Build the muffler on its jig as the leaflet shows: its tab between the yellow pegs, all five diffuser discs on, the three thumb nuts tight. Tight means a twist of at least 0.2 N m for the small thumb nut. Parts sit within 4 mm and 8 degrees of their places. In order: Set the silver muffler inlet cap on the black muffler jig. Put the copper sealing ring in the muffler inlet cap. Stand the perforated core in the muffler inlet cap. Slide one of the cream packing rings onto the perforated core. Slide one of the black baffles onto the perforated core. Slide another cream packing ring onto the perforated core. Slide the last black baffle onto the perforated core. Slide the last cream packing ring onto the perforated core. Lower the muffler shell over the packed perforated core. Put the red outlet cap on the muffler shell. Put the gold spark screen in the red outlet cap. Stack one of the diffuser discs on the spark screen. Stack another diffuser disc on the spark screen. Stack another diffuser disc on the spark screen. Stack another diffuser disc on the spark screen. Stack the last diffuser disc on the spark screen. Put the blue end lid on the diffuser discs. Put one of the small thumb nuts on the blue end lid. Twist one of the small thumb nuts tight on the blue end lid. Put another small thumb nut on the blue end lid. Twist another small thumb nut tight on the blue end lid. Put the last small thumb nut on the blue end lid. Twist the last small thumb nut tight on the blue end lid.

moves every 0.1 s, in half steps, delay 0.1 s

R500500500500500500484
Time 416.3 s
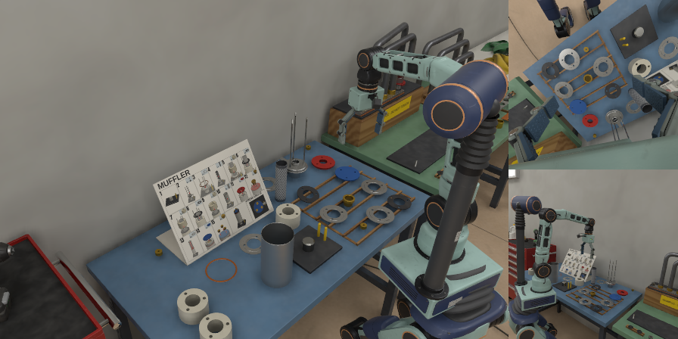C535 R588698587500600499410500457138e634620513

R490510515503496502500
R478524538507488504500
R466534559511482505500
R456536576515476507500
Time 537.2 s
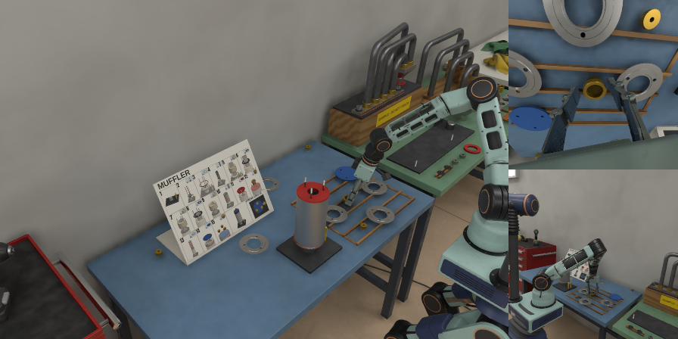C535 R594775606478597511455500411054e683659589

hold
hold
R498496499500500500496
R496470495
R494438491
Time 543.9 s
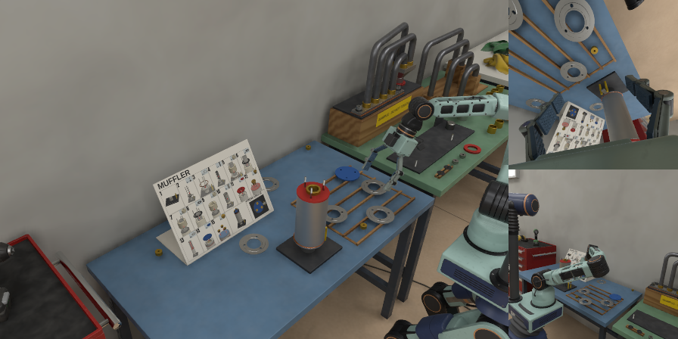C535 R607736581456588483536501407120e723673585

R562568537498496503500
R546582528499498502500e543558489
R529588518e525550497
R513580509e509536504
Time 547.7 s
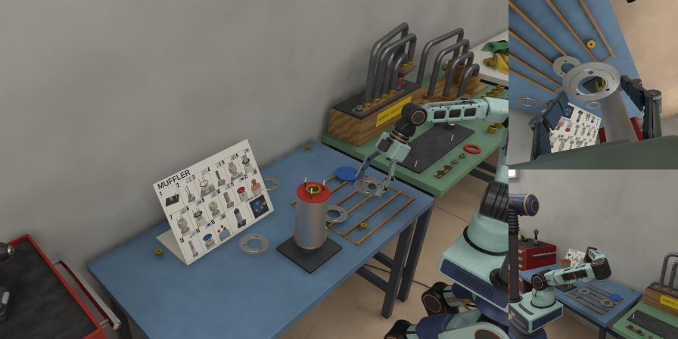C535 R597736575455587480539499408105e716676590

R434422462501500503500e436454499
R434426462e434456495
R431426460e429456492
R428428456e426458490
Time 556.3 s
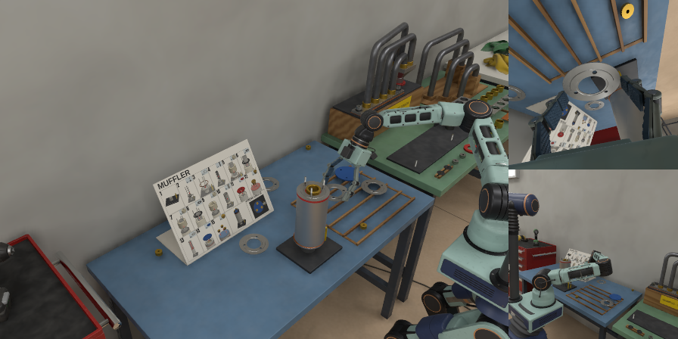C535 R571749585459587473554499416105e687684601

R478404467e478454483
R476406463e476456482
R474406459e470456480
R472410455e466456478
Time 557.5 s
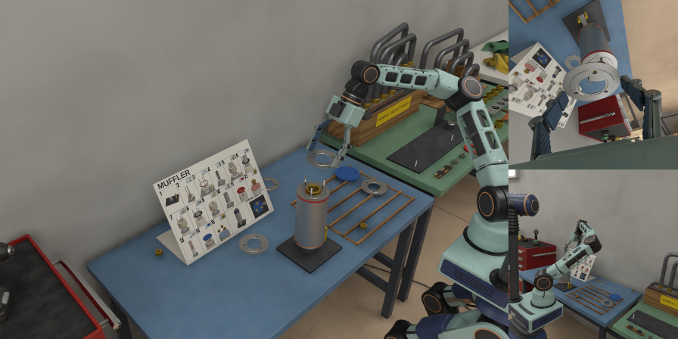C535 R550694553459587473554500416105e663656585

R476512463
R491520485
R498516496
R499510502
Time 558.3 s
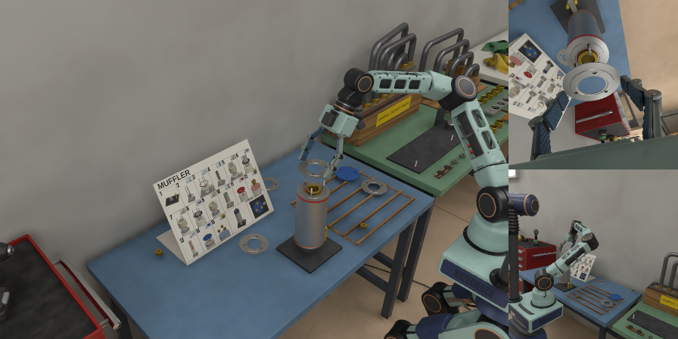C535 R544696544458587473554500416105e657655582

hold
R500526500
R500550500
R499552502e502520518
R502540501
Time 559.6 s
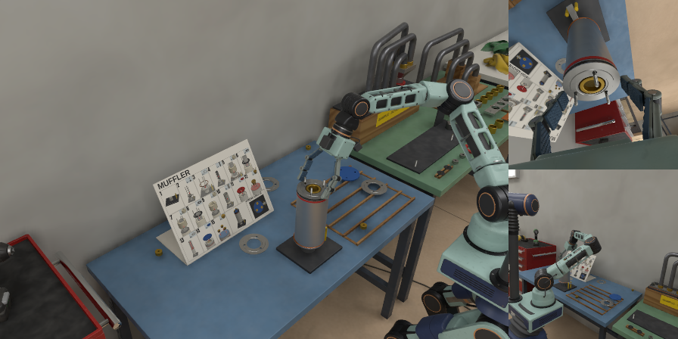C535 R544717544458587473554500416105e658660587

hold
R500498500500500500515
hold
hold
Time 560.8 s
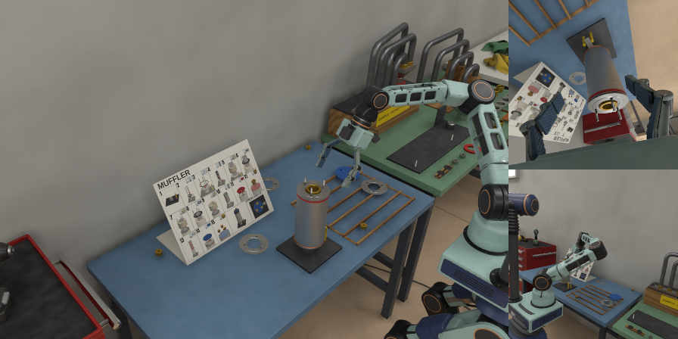C535 R564718562456586475551501414120e678664592

R565546573501510498500
R564550575501510498500
R562550573498508499500
R562552573498510499500e564538503
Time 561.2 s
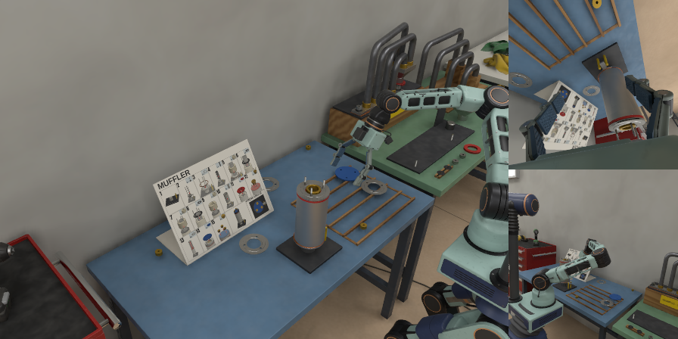C535 R578728578455587478544500410120e695670594

R560552572501510498500e560536499
R560552572501510498500e555534495
R560552572501510498500e554532494
R562552573501510498500e552534493
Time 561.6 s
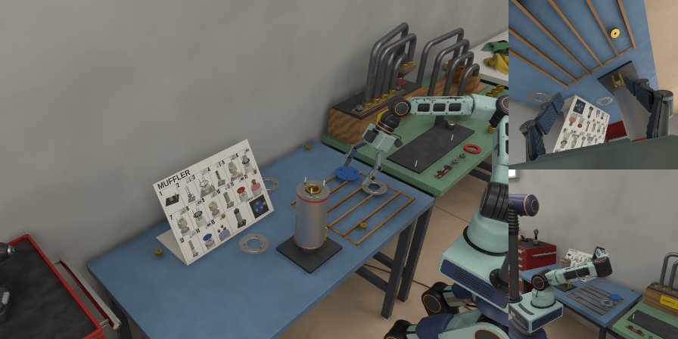C535 R592740594453586481537500407120e709678594

R562552573501510498500
R562550573501510498500
R562548573500510500500
R564548575500510500500e540540490
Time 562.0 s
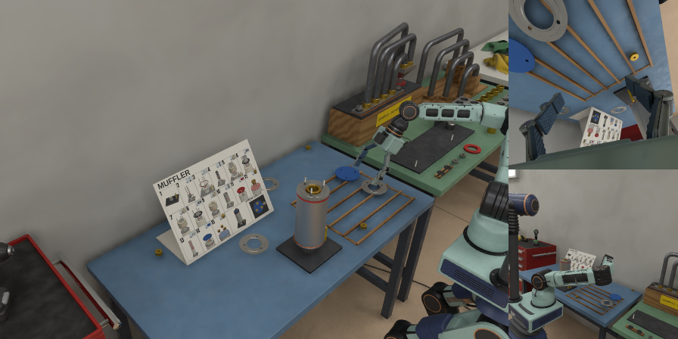C535 R605751611452587485531500405120e720686592

R562544573501510498500e534540491
R562538571501508498500
R559534567501506498500
R544524550501506498500
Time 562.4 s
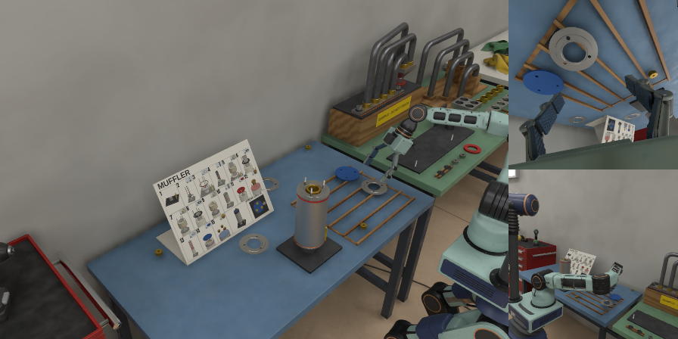C535 R619761626451586487525499403120e728695590

R527514532
R513506513
hold
hold
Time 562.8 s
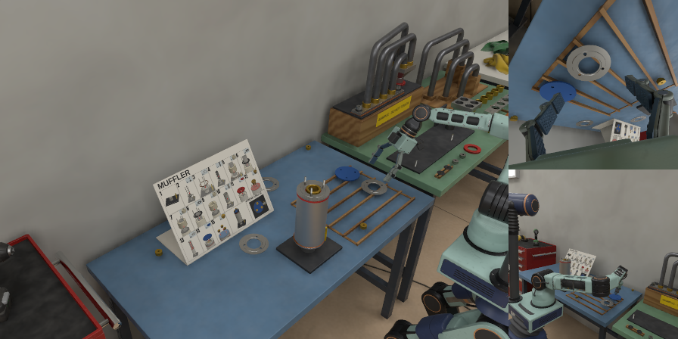C535 R625763632451587488523500403120e730697590

hold
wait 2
R498500499
hold
hold
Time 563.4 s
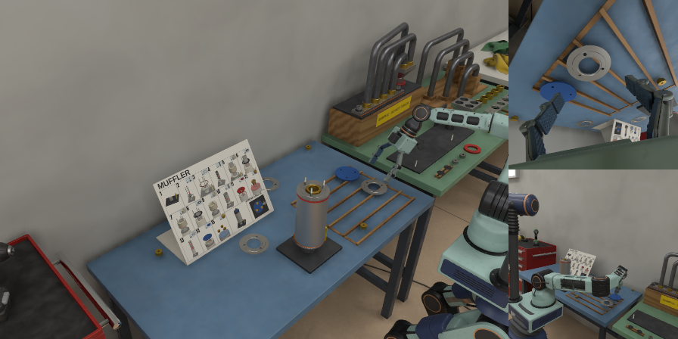C535 R624763632452587489523500403120e730696589

hold
R493528500
R486556500e493534510
R486568500
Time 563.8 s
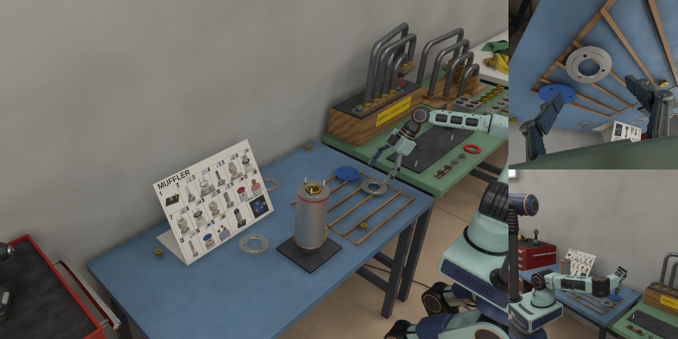C535 R623767632452587489523500403120e729697590

R491564499
R498548499
R500530500
R500514500
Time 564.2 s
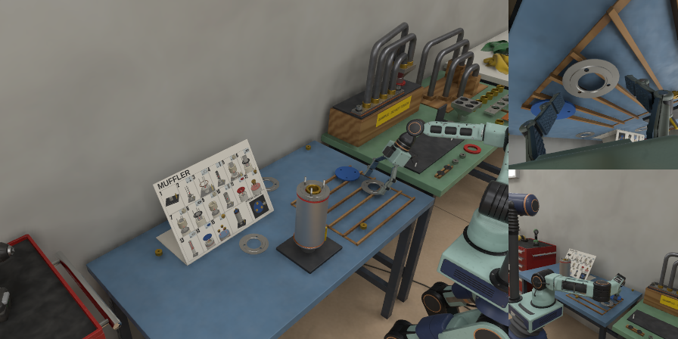C535 R622780632452587488523500403120e728704592

hold
hold
hold
R500500500499500502481
hold
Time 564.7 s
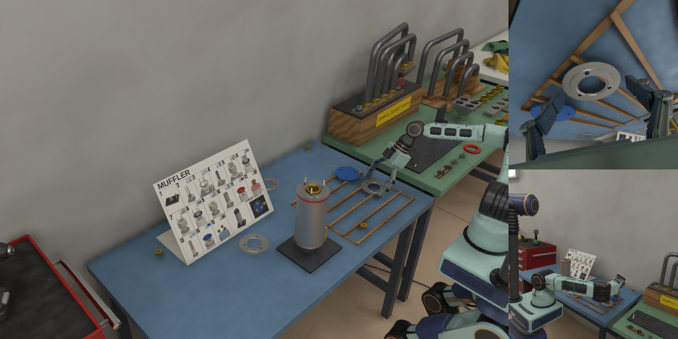C535 R622781632452587489523500403120e728705592

hold
hold
hold
hold
R500494500500500500495
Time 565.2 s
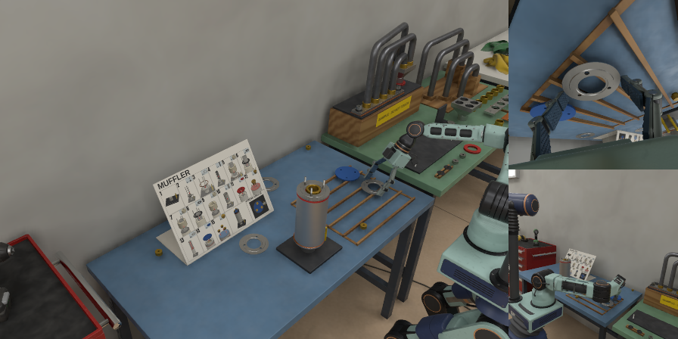C535 R622781632451586488523500403105e728706592

R494468494e501486498
R488436485e499468497
R479416474e495452497
R467408462e491446496
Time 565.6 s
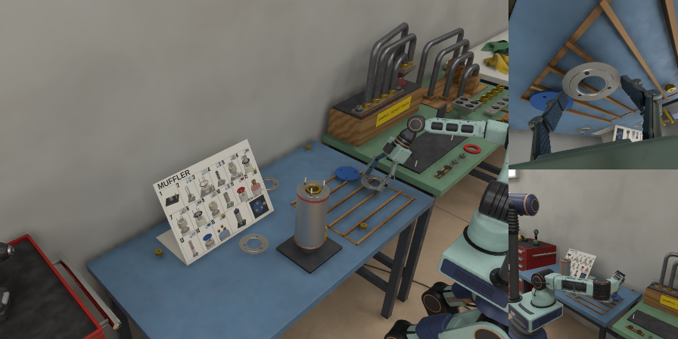C535 R620771630451586489522500403105e728702592

R458410454500500500500e485444497
R454414449e482448498
R452418445e478448498
R450422444e475450498
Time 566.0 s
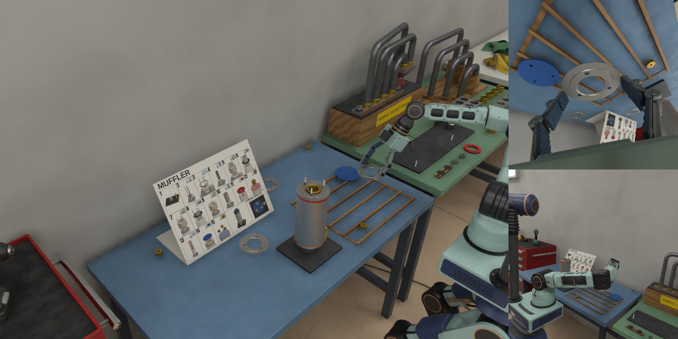C535 R611752619451587489522500402105e725689591

R449424443e471452498
R446426439e466452497
R445430438e463454498
R443430437e460452496
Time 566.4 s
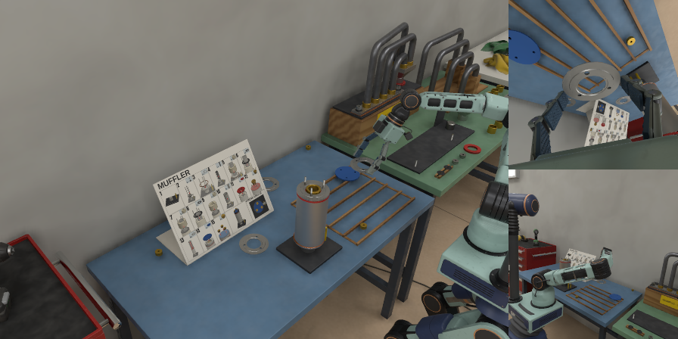C535 R599735607451587489522500402105e718678590

R444432435e458454495
R444434435e457456493
R442438434e451456492
R439440432e447456490
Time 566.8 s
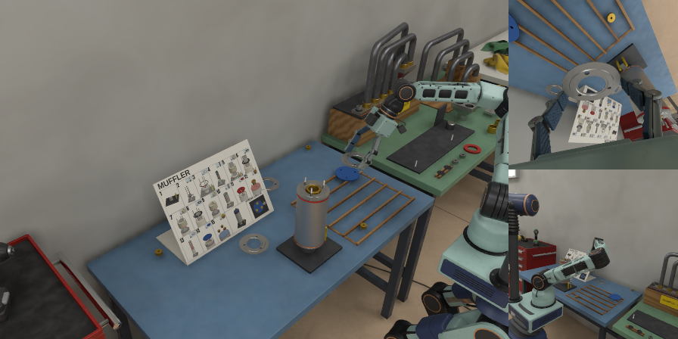C535 R587720592452587489522500402105e709667588

R439442432e444456488
R438442429e443458485
R437446428e441460481
R437450428502498501500e438462479
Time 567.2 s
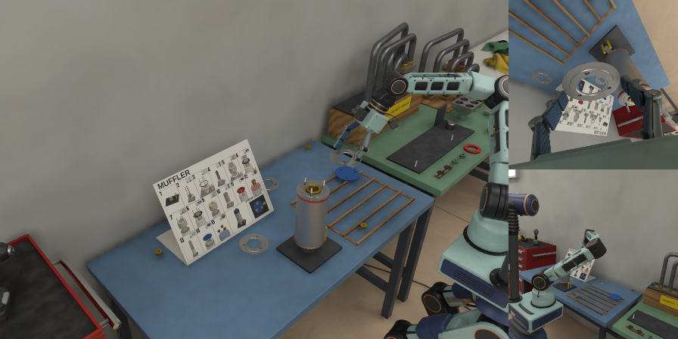C535 R573708577452587489522500402105e696657586

R435454427e434464477
R435456424e434466474
R435462424e433470471
R435466424e432474468
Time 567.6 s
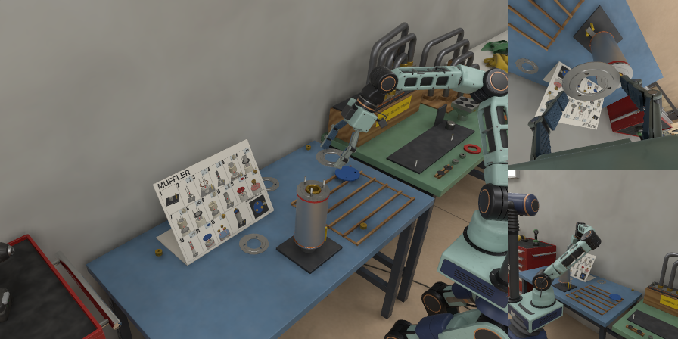C535 R559698561452587489523500403105e680648580

R437476431
R445484438
R462498456
R479508474
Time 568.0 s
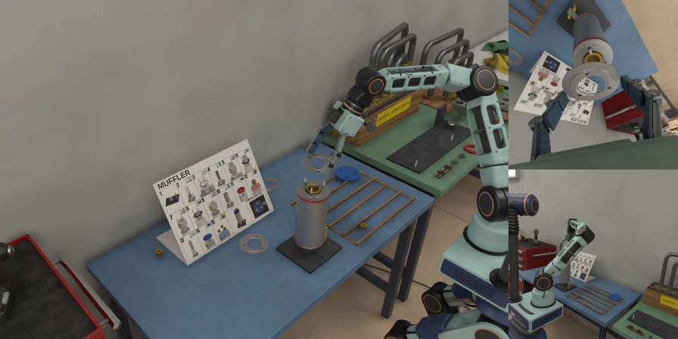C535 R546693546452587489523501403105e665643573

R491512492
R498512499499500502500
hold
R502502501
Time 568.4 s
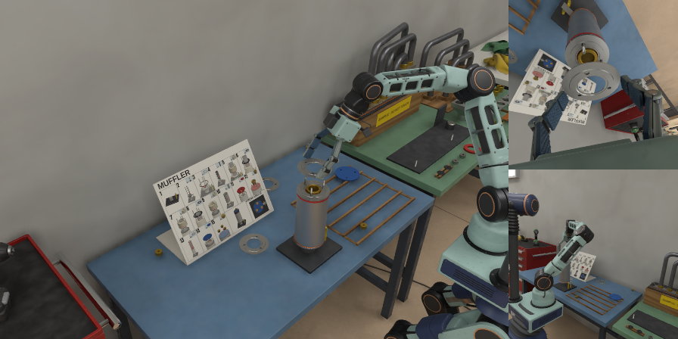C535 R544696544451587489523500403105e663643572

hold
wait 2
R502526501
R502550501e503512514
R502552501499500502500
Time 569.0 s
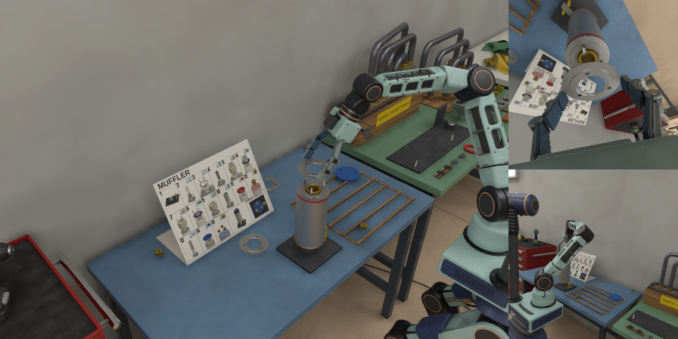C535 R544698544452587489523500403105e663643572

R503540499
R500530500
R500524500
R500528500
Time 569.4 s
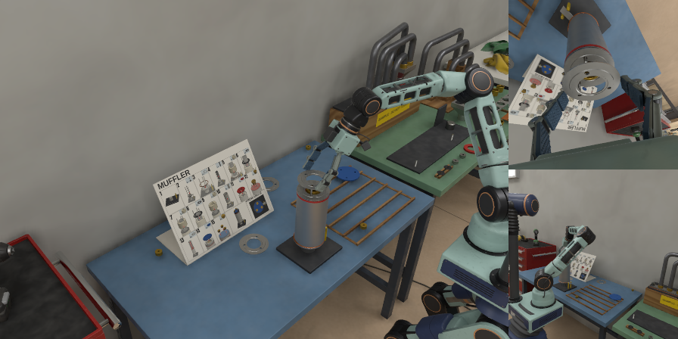C535 R544708544451586489523500403105e663645574

R500534500
R500532500
R501522498
R502510501
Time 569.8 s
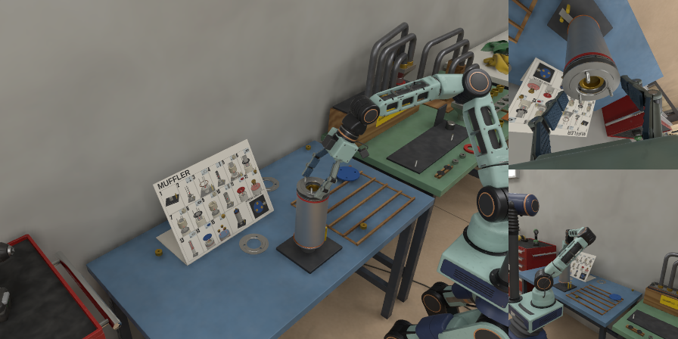C535 R544715544451586489523500403105e663646575

hold
hold
hold
R500498500500500500515
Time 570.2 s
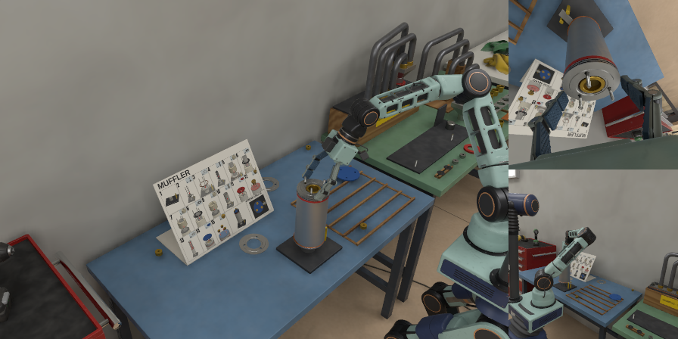C535 R544716544451586489523500403105e663646575

hold
R500498500
R502492501
R508468510e512500503
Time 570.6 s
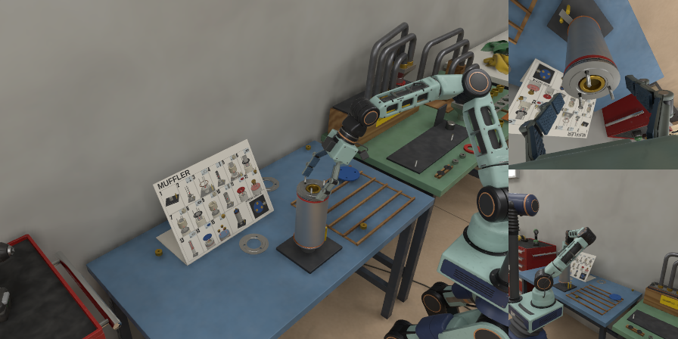C535 R544716544451586489523500403120e663646575

R514444523500502500500e521498504
R507444555500508500500e523498505
R499462583499514502500e516504508
R489492598499518502500e509512513
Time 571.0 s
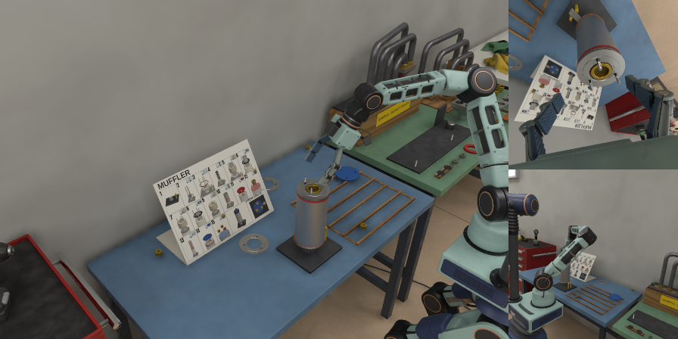C535 R546705553450586491519500402120e667646576

R482516605501520503500e497516515
R475534601501522503500e489518517
R473544597501524503500e485518516
R474550592501524503500e481518514
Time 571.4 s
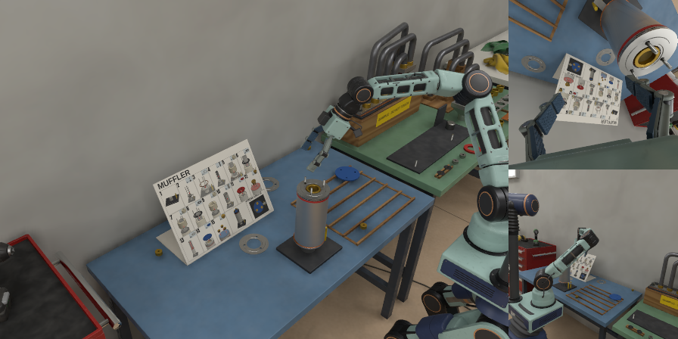C535 R542709575448585498503499400120e666649579

R471552593502526504500e478520512
R471556589502526504500
R470560588502526504500
R468562586501526506500
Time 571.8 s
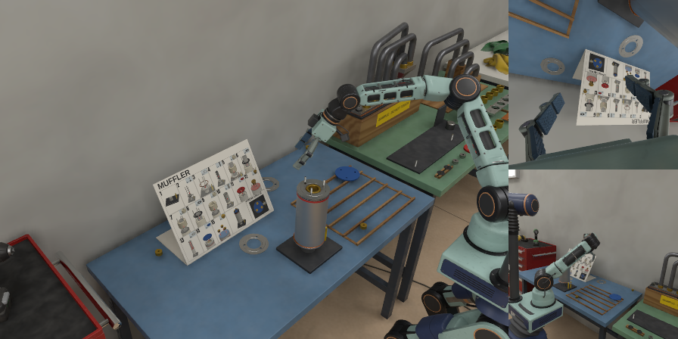C535 R536722595447584508484500401120e661654583

R467562584501526506500
R468564582502526504500e457536511
R467566581504526505500e453540510
R465570580504526505500e448544507
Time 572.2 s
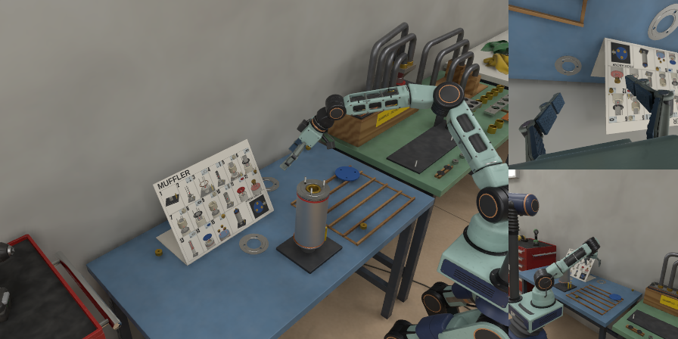C535 R529736614448583518466499406120e652662585

R466570575502524504500e445550505
R462572573502522504500e441558503
R462572570503522502500e439564499
R462574563503520502500
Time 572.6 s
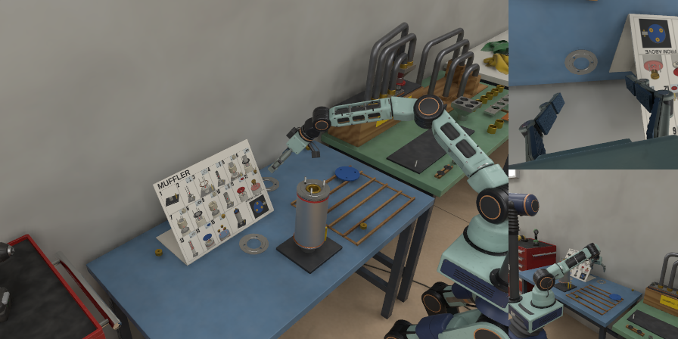C535 R521752631450582528450499413120e640674587

R463568554503518502500
R471552538502514504500
R479534522502508504500
R489516510503504502500
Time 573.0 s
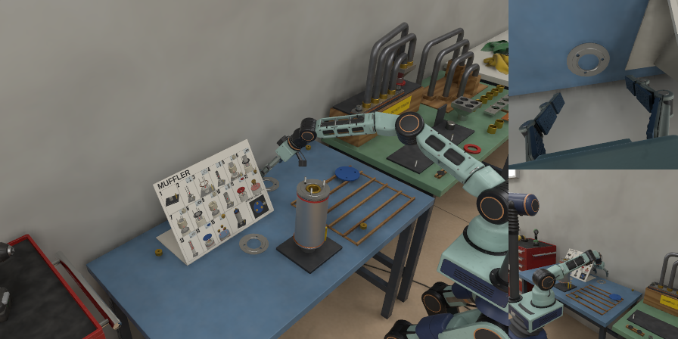C535 R515765641453582534440499420120e628688585

hold
R498498499
hold
hold
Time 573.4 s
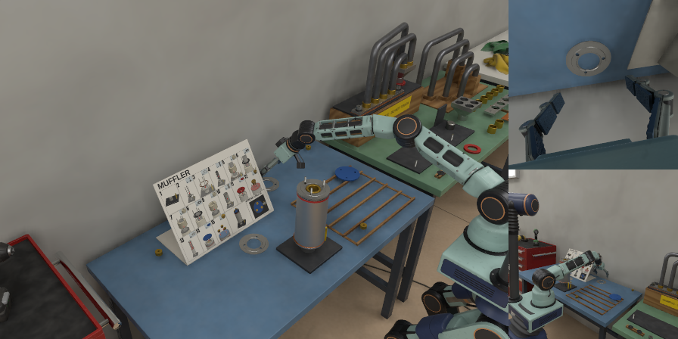C535 R514766642453581536440500420120e626690585

hold
R493530503498500499495
R486562507
R486578507
R492568505500500500500
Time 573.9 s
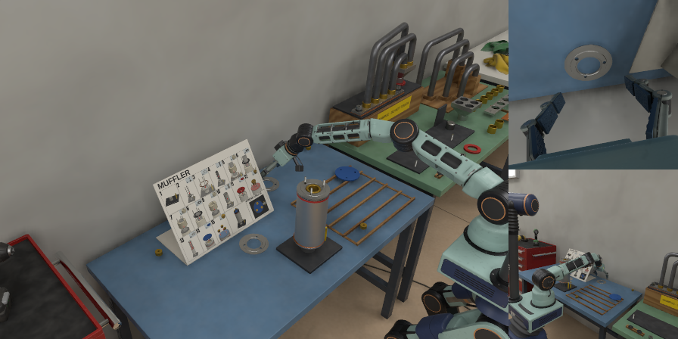C535 R512773642454582535440500420115e623696584

R498548503
R499534502
R500516500
hold
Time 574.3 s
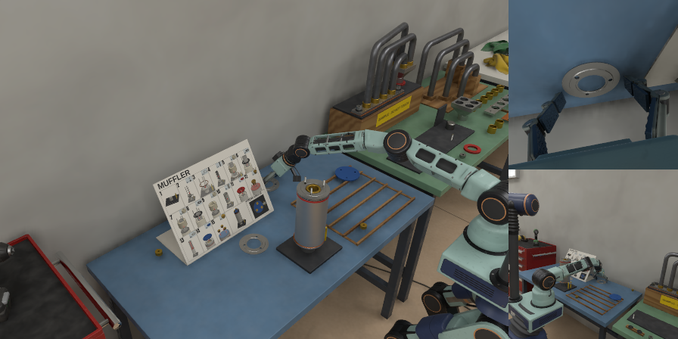C535 R511784643454582535440500420115e620704583

hold
R500502500500500500490
R500502500500500500490
R500504500498500499490
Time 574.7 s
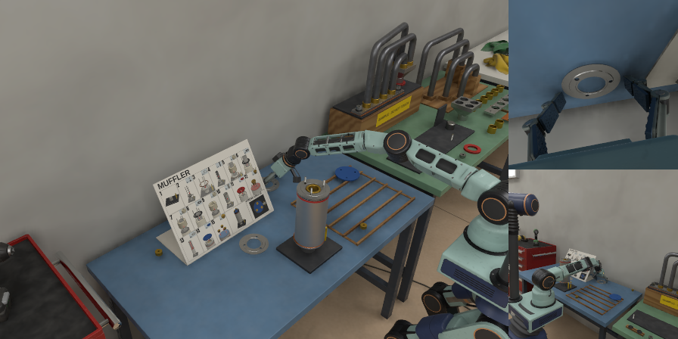C535 R511784643454581535440500420115e620704583

R500506500498500499492
R500508500
hold
R500502500
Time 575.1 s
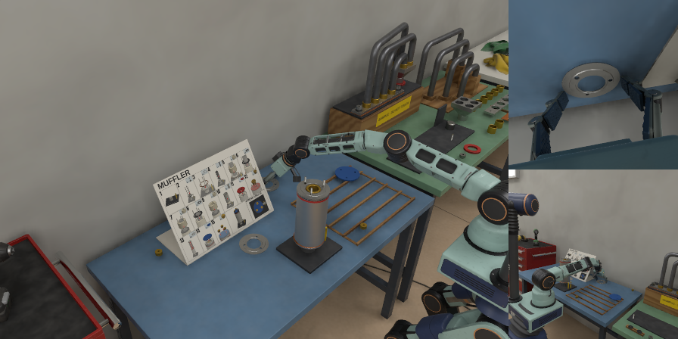C535 R511784643454582535440500420105e620704582

R501474498e511484505
R500440496e514464504
R504406491500498500500e520444506
R506394483500496500500
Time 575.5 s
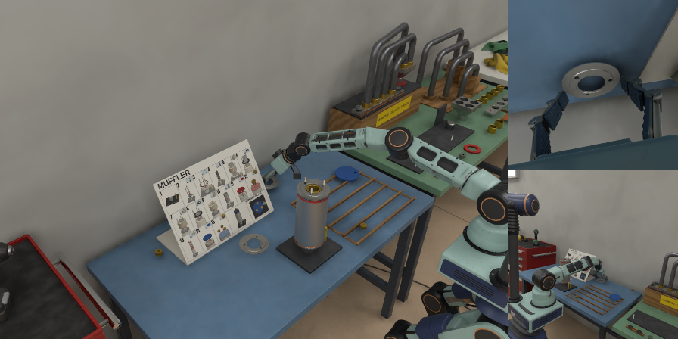C535 R511778643454581535440500420105e622700583

R510390478500494500500
R511394469500492500500
R513400461500492500500
R515402455500492500500e534436496
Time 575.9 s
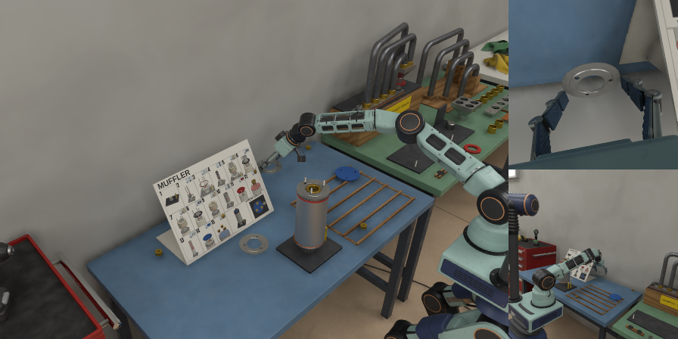C535 R513755638452581533443500418105e628684584

R518406447498492499500e536438492
R519410441498492499500e536436488
R520414432500492500500e539436484
R524420430500492500500e538438482
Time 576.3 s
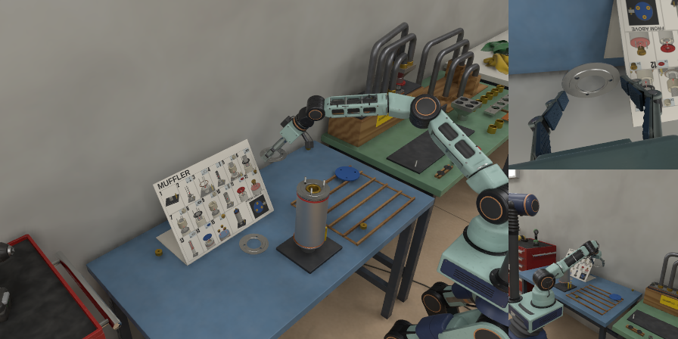C535 R517734626450581531448500415105e636669582

R524426425498490499500
R525428421498490499500
R526434415498490499500
R529438411500492500500
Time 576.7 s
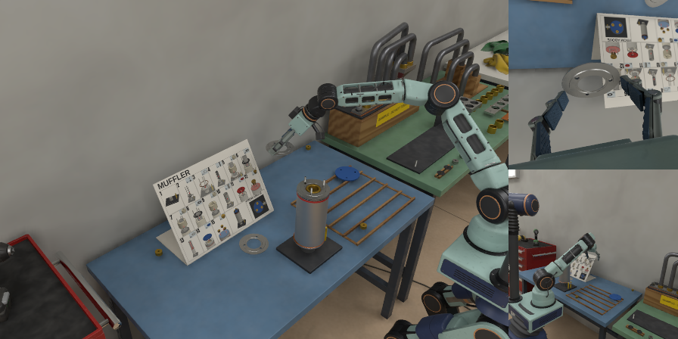C535 R522718610448581527454500411105e645655577

R530446410500492500500e539452468
R532450406498490499500e538458470
R532454406498490499500e537458465
R531458404498492499500e535458461
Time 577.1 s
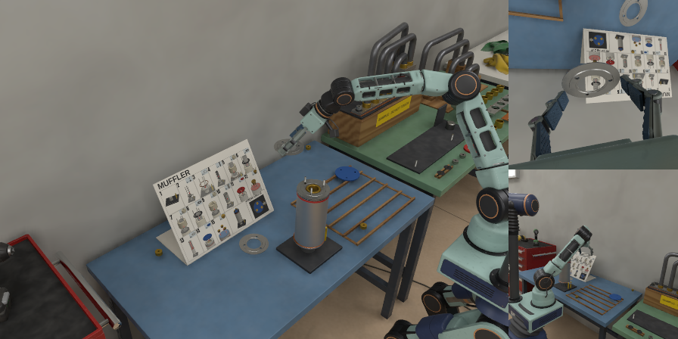C535 R529705591446581524460500409105e654644569

R531464401498492499500e533462460
R532468399500492500500e533464457
R533474397500492500500
R533480400498494499500
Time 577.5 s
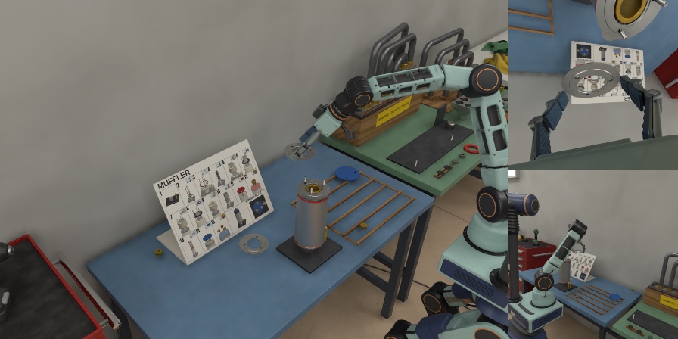C535 R536697569444580521465501406105e662635560

R531484408498494499500
R527490417498494499500e522482466
R518500443e512490482
R509510468498498499500
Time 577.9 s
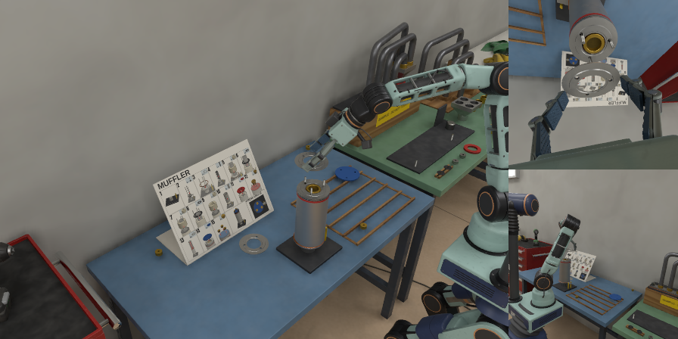C535 R543694549444580519469501405105e669628549

R503514485
R500512496
hold
hold
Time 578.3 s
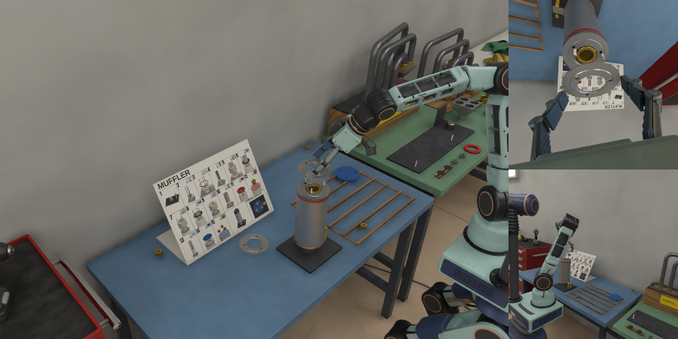C535 R544696545444581518470500405105e669628548

hold
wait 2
R501524498
R501548498
R501548498
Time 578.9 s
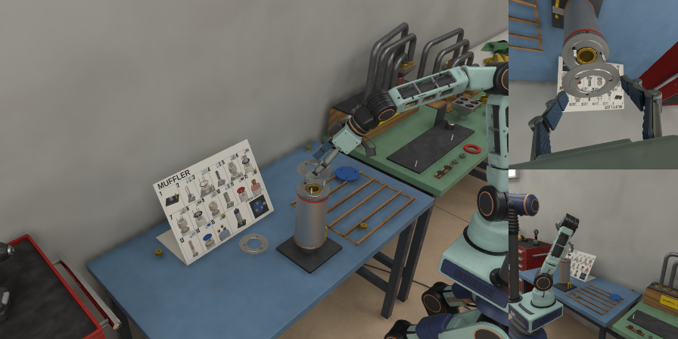C535 R544698545444581517470500405105e668628548

R503538499
R502528501
R501522503
R500524500
